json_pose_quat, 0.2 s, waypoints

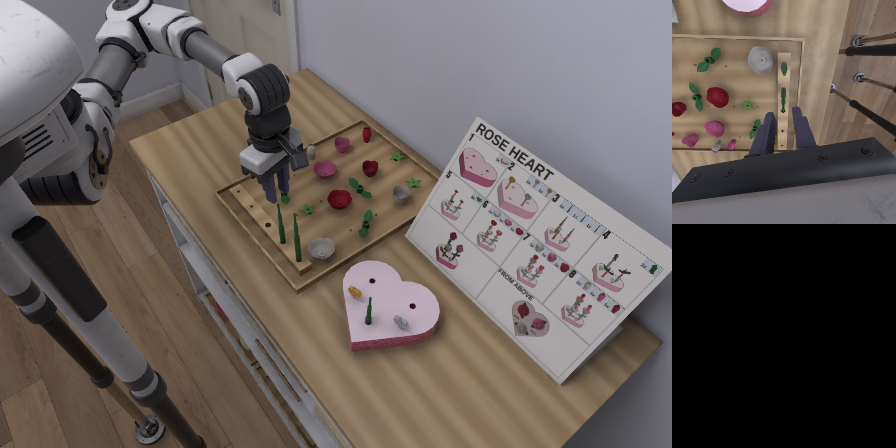R 494 -192 188, 0 -1 -100, -100 10 0, 24. Base. Camera 3 -637 858, 55 35 -76, 54 -84 0
{"arm": {"position": [0.494, -0.192, 0.188], "rotation": [0.003, 0.672, -0.740, 0.001], "gripper": 0.024}, "base": [0.000, 0.000, 0.000]}

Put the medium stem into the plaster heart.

{"arm": {"position": [0.496, -0.186, 0.174], "rotation": [0.001, 0.672, -0.740, -0.001]}}
